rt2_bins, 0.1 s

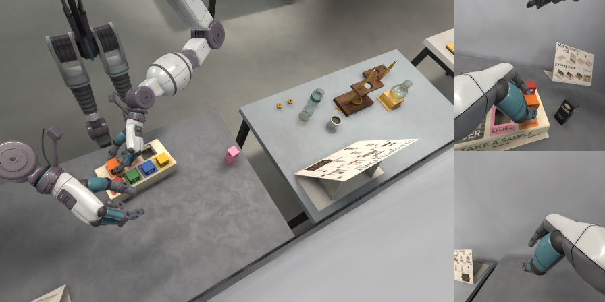R 734 -83 358, 17 76 -62, 98 -7 19, 24, tips 22 27 153, 22 88 155, 8 55 93. L 481 -87 89, 19 -75 -64, -98 -10 -17, 19, tips 22 -30 153, 23 -82 155, 8 -56 79. Base. Camera 978 -81 1049, -34 35 -88, 49 86 15

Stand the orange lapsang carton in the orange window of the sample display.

0 128 128 128 128 128 128 205 128 128 128 128 128 128 128 128 128 128 128 128 128 128 128 247 128 128 128 128 128 128 128 128 128 128 128 128
